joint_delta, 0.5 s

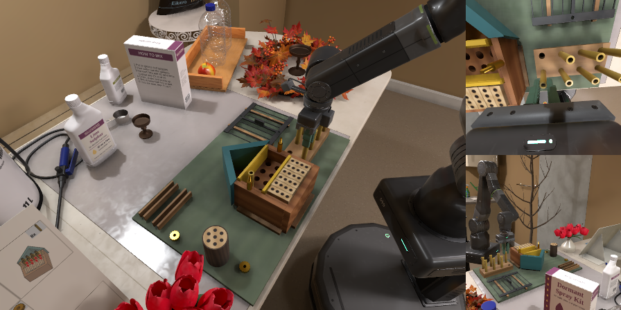R joints 23 25 107 0 47 15, 373 -205 117, 0 0 -100, -62 -78 0, 14. Torso joints 380. Camera 610 354 671, -3 -69 -73, -100 7 -2

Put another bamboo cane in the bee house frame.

R500462479500559500494
